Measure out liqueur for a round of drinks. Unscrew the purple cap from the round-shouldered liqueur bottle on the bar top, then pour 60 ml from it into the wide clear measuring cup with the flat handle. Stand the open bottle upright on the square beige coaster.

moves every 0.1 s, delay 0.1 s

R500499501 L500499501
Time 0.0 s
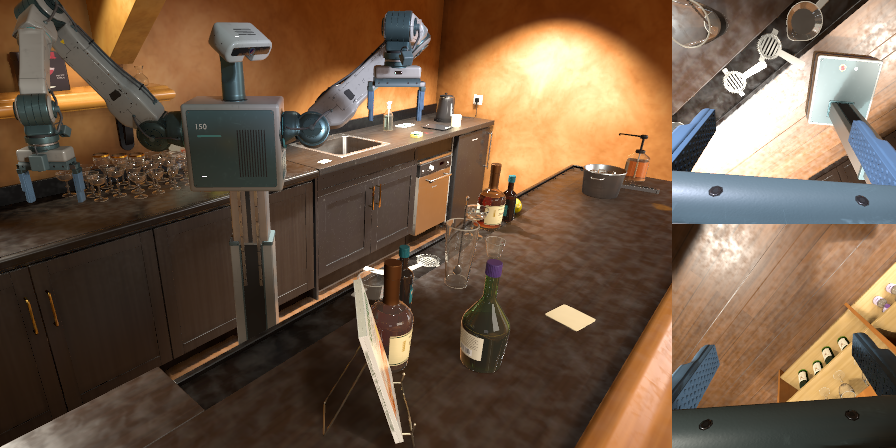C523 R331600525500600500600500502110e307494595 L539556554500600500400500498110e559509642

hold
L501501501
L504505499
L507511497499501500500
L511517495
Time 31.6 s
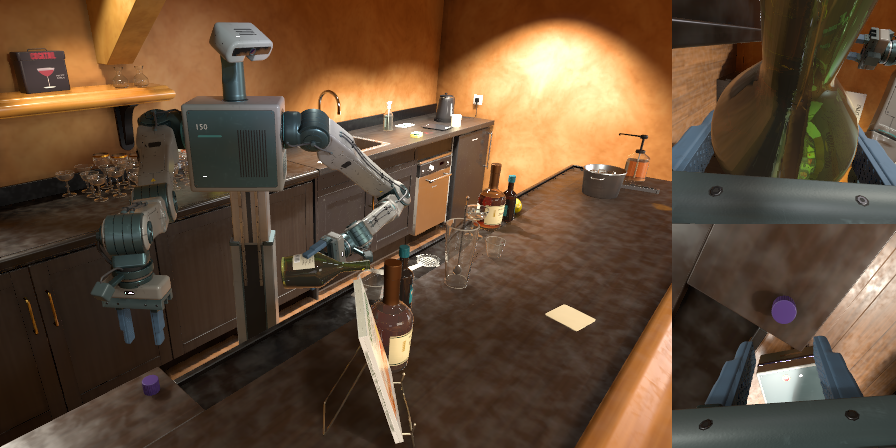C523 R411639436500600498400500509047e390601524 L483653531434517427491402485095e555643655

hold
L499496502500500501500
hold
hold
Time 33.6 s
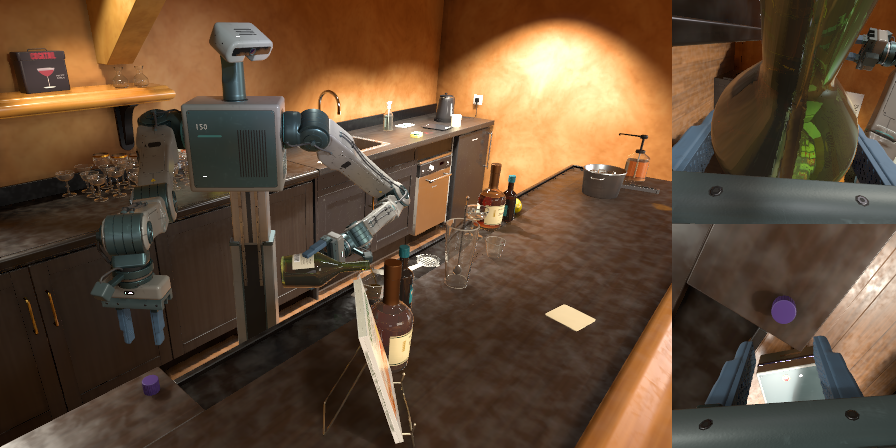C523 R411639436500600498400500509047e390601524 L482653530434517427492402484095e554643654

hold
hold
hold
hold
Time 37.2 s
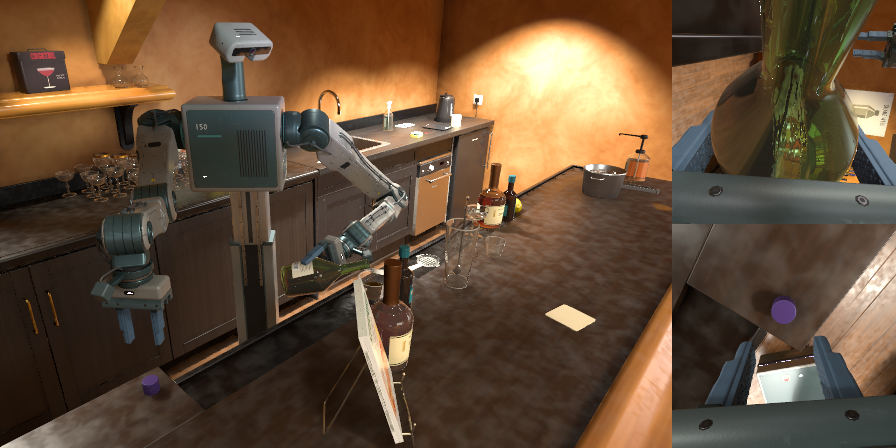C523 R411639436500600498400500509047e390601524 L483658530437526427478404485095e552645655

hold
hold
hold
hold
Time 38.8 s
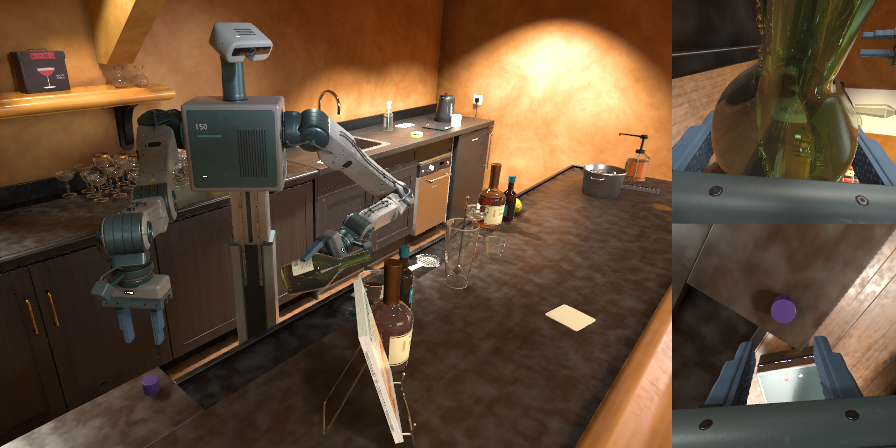C523 R411639437500600498400500509047e390601524 L486651527441536428463408485095e563637644

L534442464499505482500
L537441464499505484500
L539441465500505485500
L540441465500505486500
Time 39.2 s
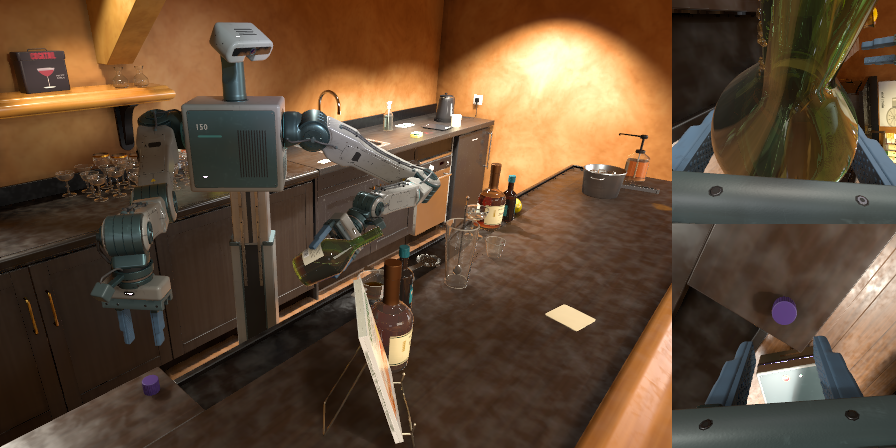C523 R411639436500600498400500509047e390601524 L496635515445547431445417487095e579614626

L543442466500505487500
L546444467500506488500
L549446469500506489500
L552448472500506490500
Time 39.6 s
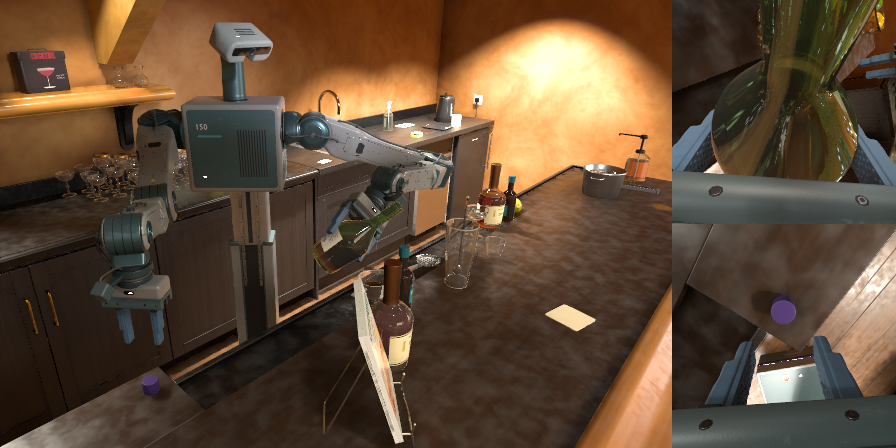C523 R411639436500600498400500509047e390602524 L510619504448556436433427489095e581606616

L555450475500506491500
L559453478500506491500
L563458482500506492500
L567463485501506492500
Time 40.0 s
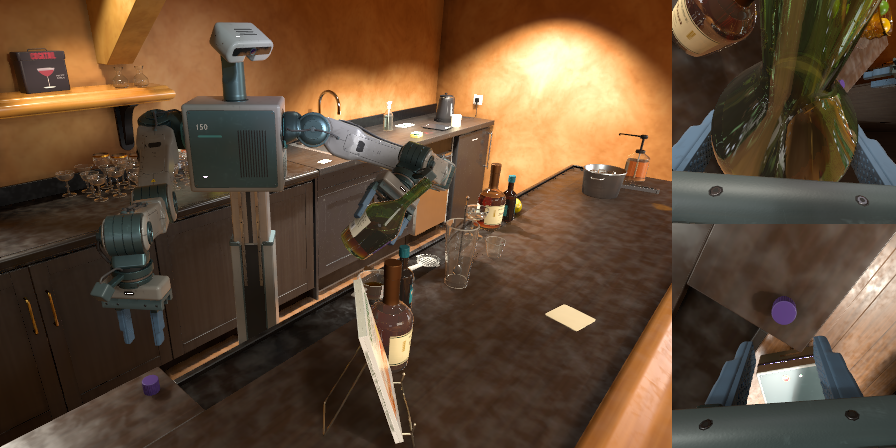C523 R411639436500600498400500509047e390602524 L527605496450563440425434494095e580607607

L570471489500506492500
L573477492500506492500
L575486495499505493500
L577494498499504493500
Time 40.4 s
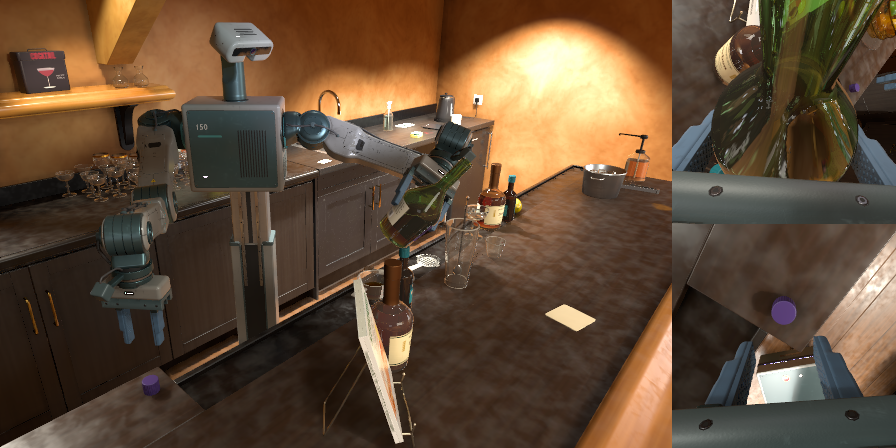C523 R411639436500600498400500509047e390602524 L549597492452567444419441498095e579605601

L577504500498503493500
L576513502497503492500
L573523503495502491500
L571530503494501491500
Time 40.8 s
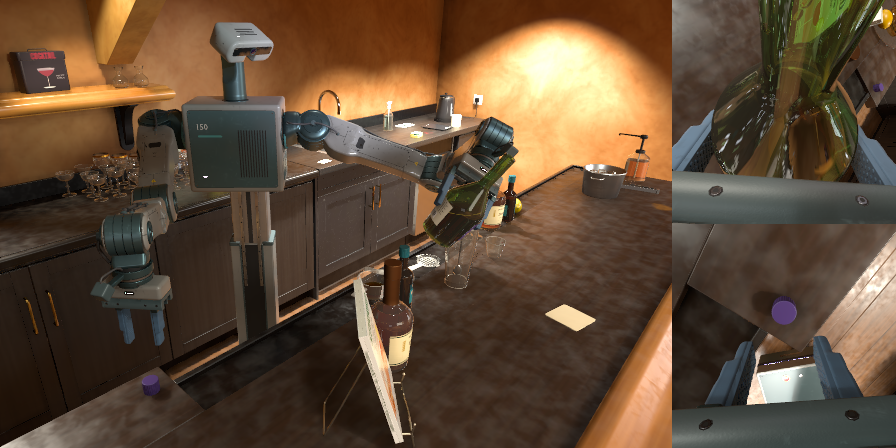C523 R411639436500600498400500509047e390602524 L573599491455570444415448503095e580603600

L568537504493500491500
L566543504493500490500
L563547504492500490500
L561550505492500489500
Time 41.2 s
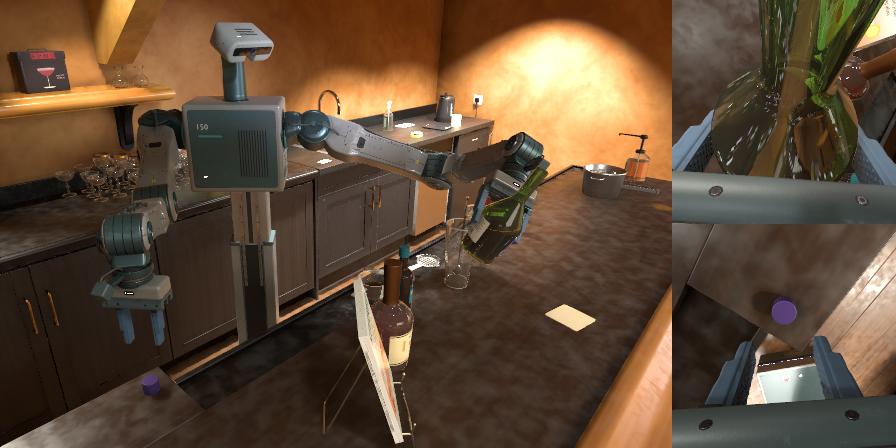C523 R411639436500600498400500509047e390602524 L594610491461570439410457508095e581603603

L559551505492499489500
L558552506491499489500
L558551507491499488500
L559548508491499486500
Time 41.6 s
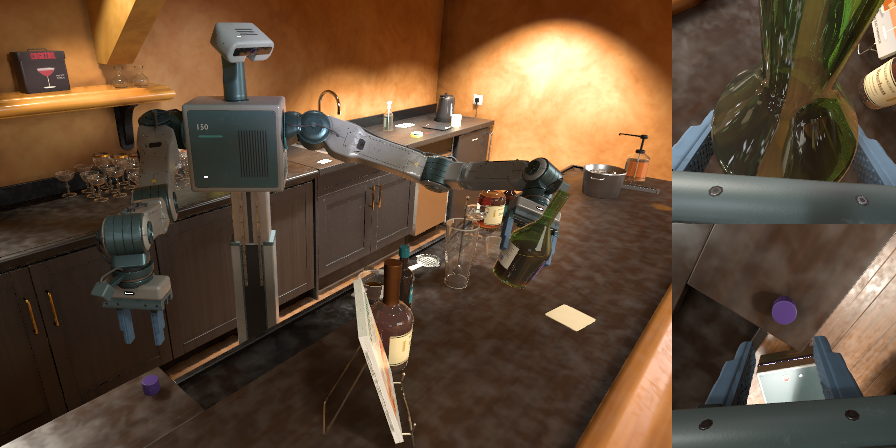C523 R411639436500600498400500509047e390602524 L613626491469567433406468511095e580606602

L561539510492499484500
L561530511493499483500
L557520513495499483500
L550515513497500484500
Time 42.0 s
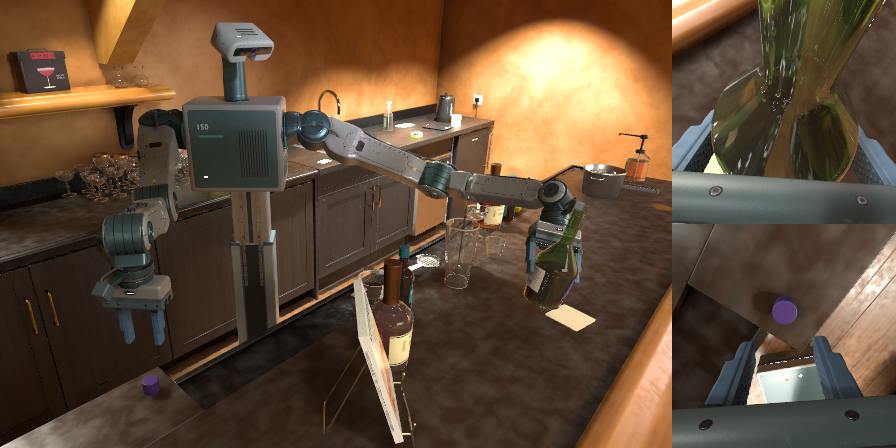C523 R411639436500600498400500509047e390602524 L633638493480565427402484513095e577608596

L536516512499500487500
L521521509500500491500
L508522507501500494500
L501520505
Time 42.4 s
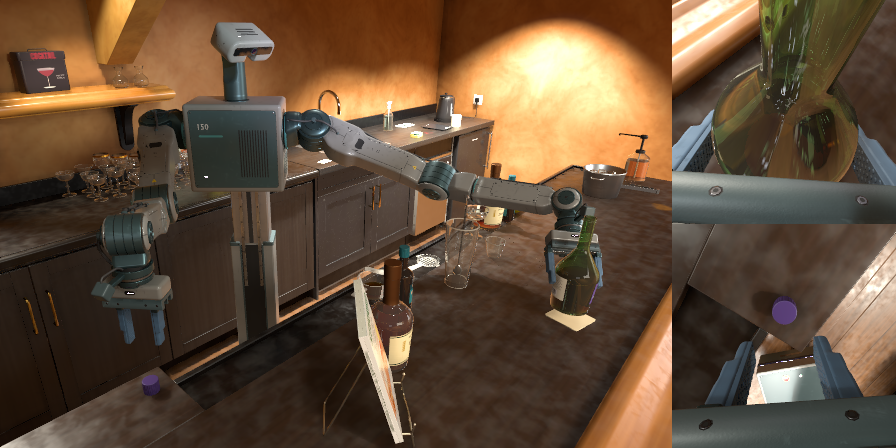C523 R411639436500600498400500509047e390602524 L645645496489566426401497513095e576606588

L498512504
hold
hold
hold
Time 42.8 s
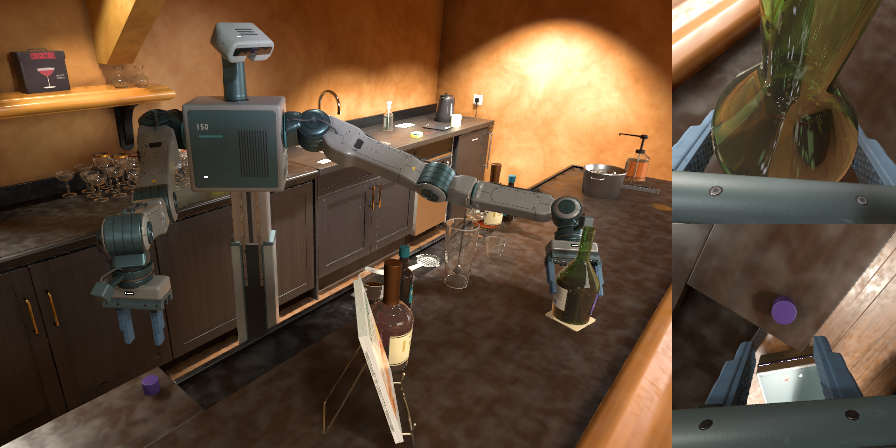C523 R411639436500600498400500509047e390602524 L646649496490567427401499513095e575606586

R499498503
hold
L497495503
hold
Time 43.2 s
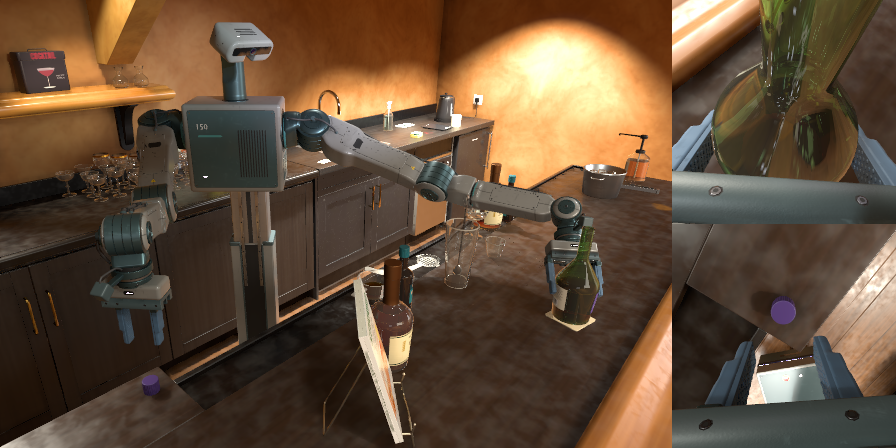C523 R411639436500600498400500509047e390602524 L646649496490567426401499513095e575606586

hold
L497495504499500500500
L496494504499500500500
hold
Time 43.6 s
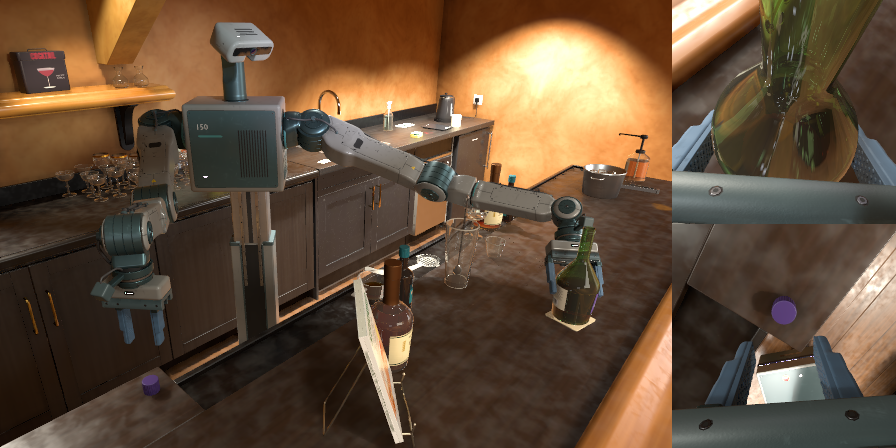C523 R411639436500600498400500509047e390602524 L646649496490567427401499513095e575606586

hold
hold
hold
hold
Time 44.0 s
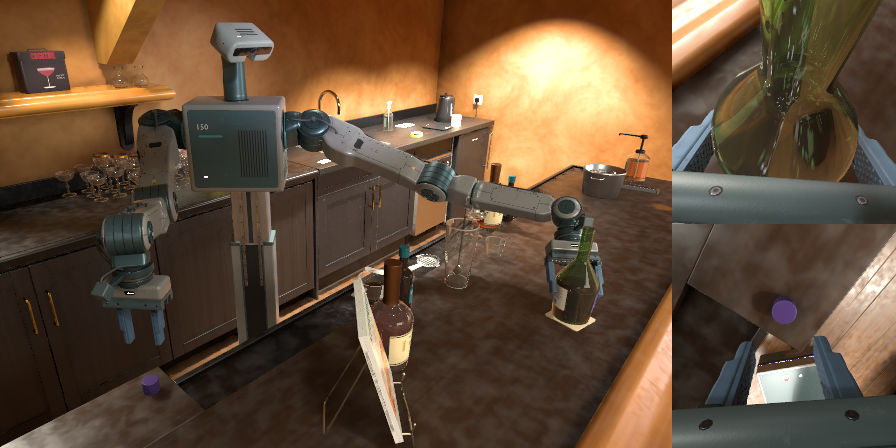C523 R411639436500600498400500509047e390602524 L646649496490567427401499513095e575606587

hold
hold
hold
L496496503500500500515
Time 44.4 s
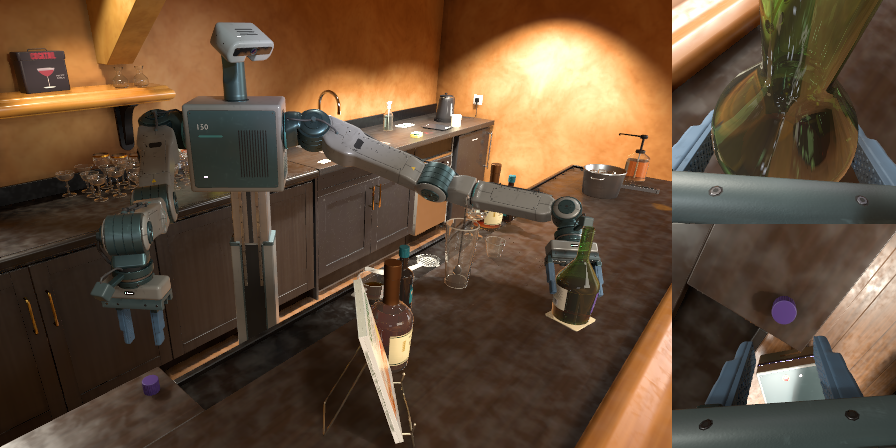C523 R411639436500600498400500509047e390602524 L646649496490567427401499513095e575606587

hold
hold
hold
hold
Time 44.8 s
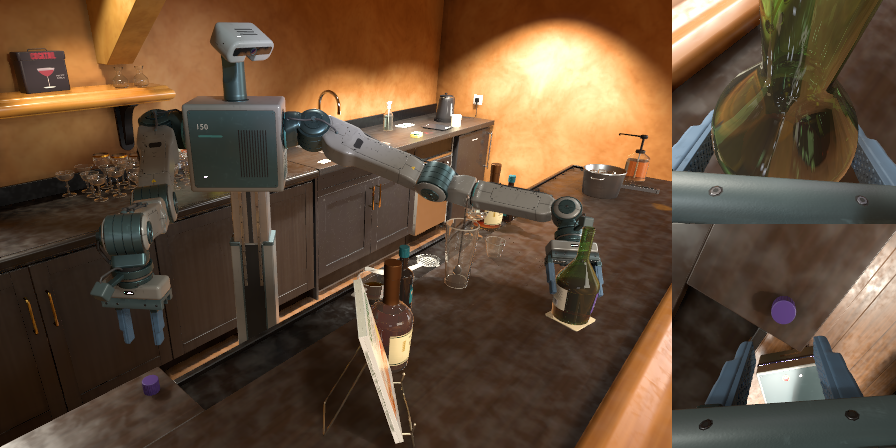C523 R411639436500600498400500509047e390602524 L646649495490567427401499513103e575605586

L496498503
L498498508
L501497518500500499500
L504491532
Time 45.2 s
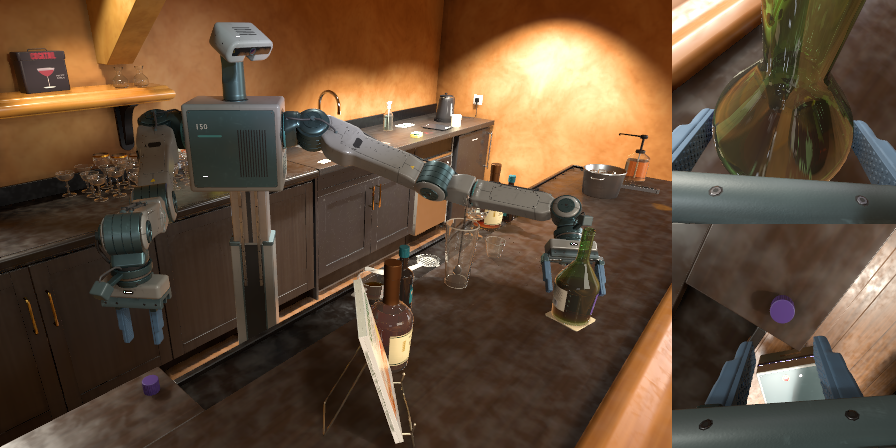C523 R411639436500600498400500509047e390602524 L646649496490567427401499513110e575606588

L507483545500501499500
L508475550500502500500
L508470549500503500500
L507470543500504500500
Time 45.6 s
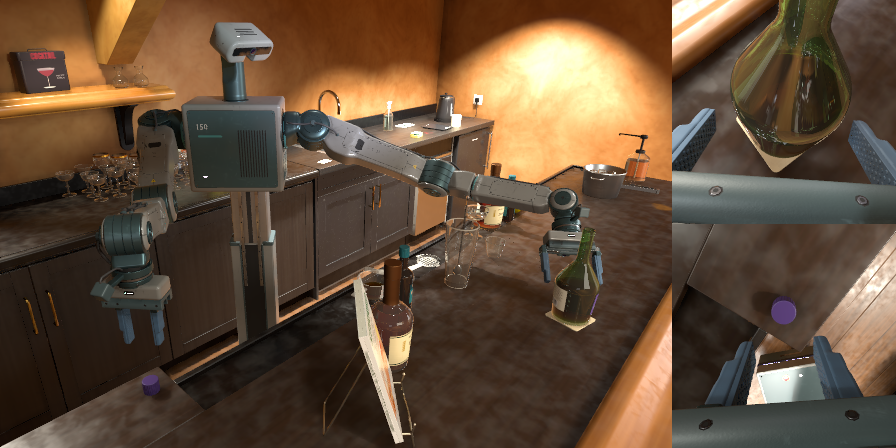C523 R411638437500600498400500509047e390602524 L649645509490567427401500513110e581604604

L506473536
L504478528500503500500
hold
hold
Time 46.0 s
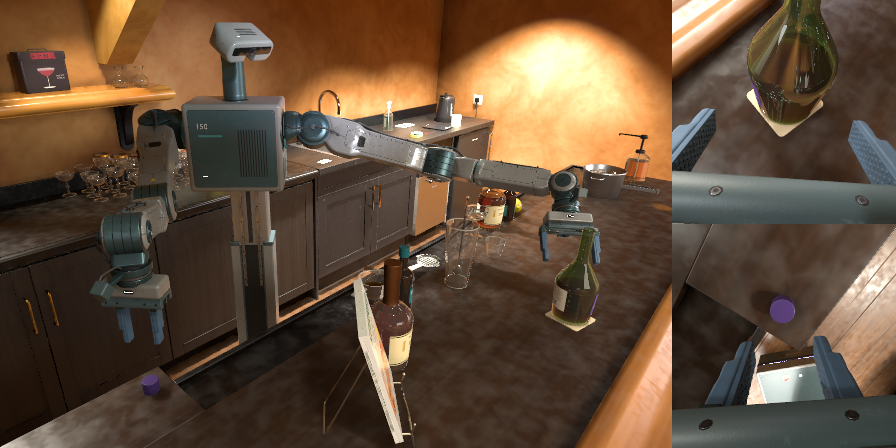C523 R411639436500600498400500509047e390601524 L651637519487568427401500517110e583597611

hold
hold
hold
hold
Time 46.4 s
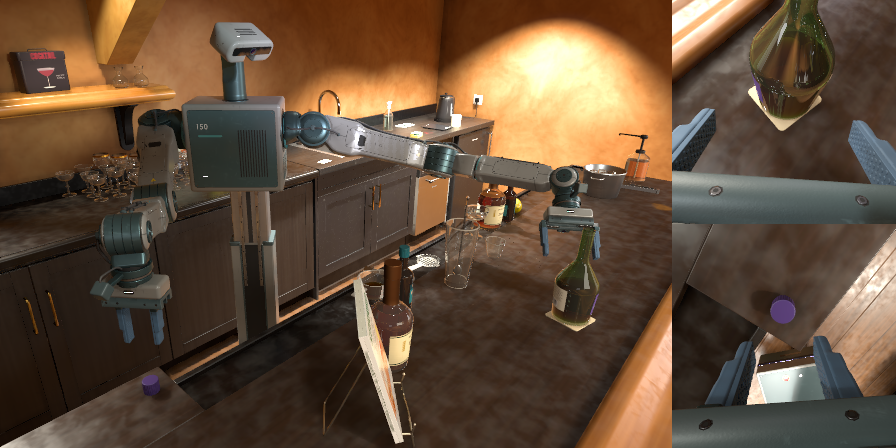C523 R411639436500600498400500509047e390601524 L652636520487568427402500517110e584597612

hold
hold
L497498504
hold
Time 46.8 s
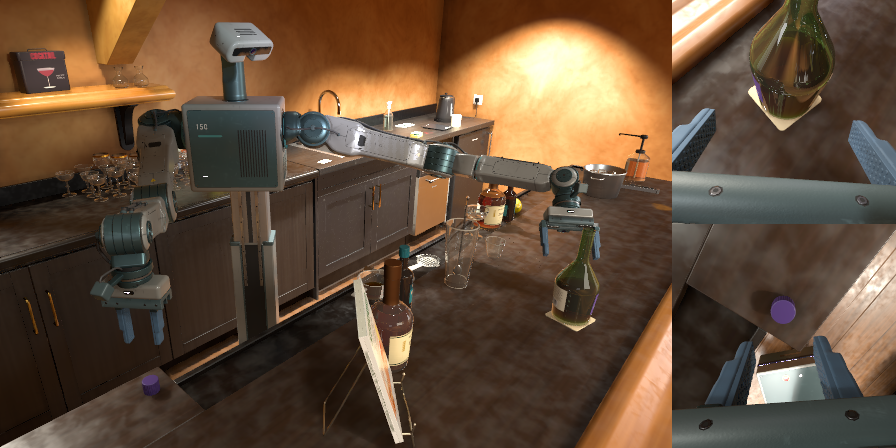C523 R411639436500600498400500509047e390602524 L652636520487568427402500517110e584597612

L497498504
hold
hold
hold
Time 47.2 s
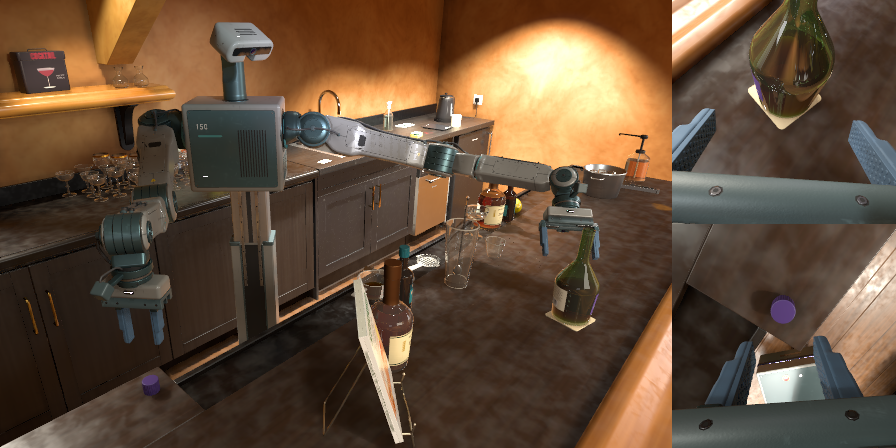C523 R411639437500600498400500509047e390602524 L651636520487568427402500517110e584597613

hold
hold
hold
hold
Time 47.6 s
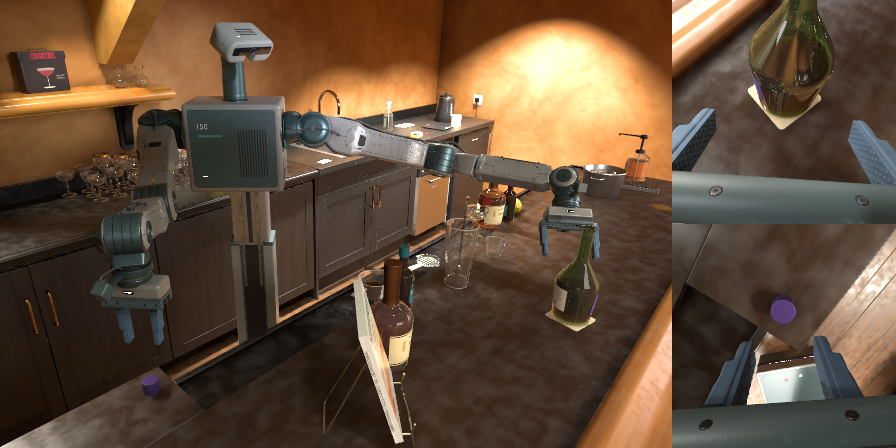C523 R411639436500600498400500509047e390602524 L651636520487568427402500517110e584597613

hold
hold
hold
hold
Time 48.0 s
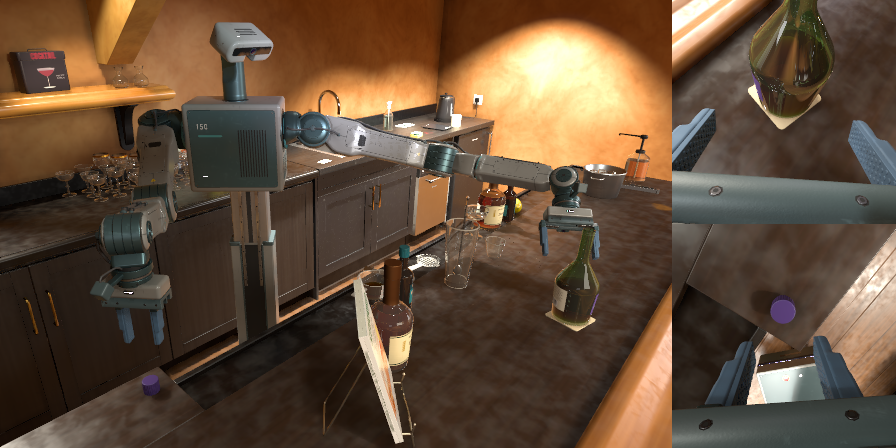C523 R411639436500600498400500509047e390602524 L651636520487568427402500517110e584597613

hold
hold
hold
hold
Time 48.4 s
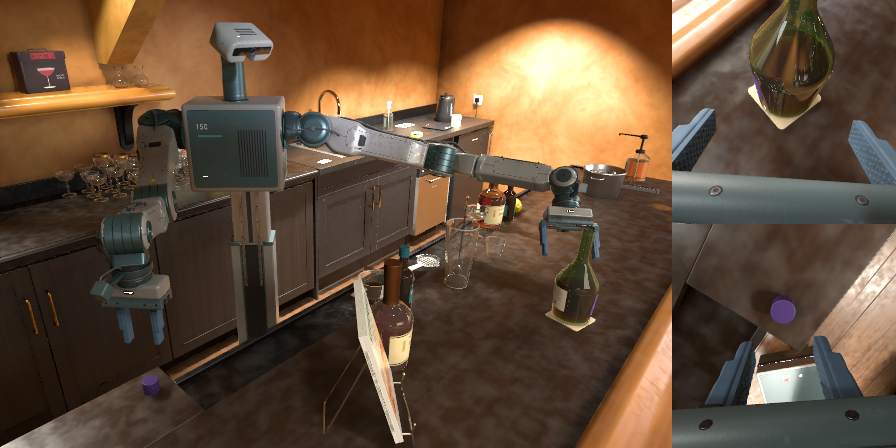C523 R411639436500600498400500509047e390602524 L651636520487568427402500517110e584597613

hold
hold
hold
hold
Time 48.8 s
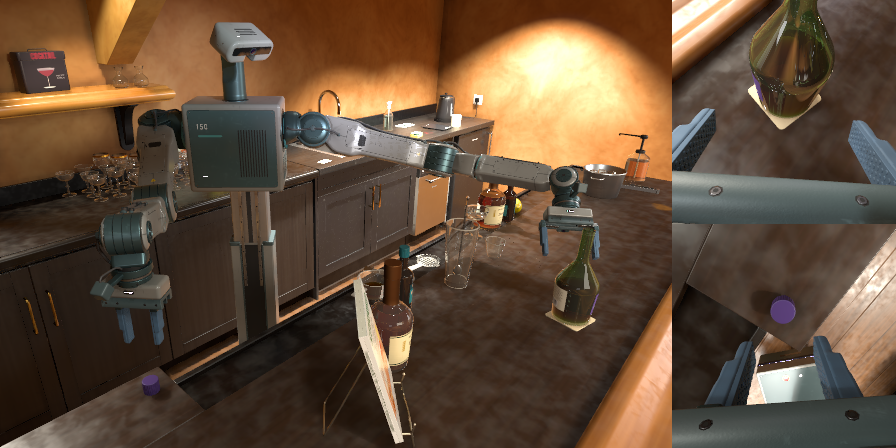C523 R411639436500600498400500509047e390602524 L651636520487568427402500517110e584597613

done
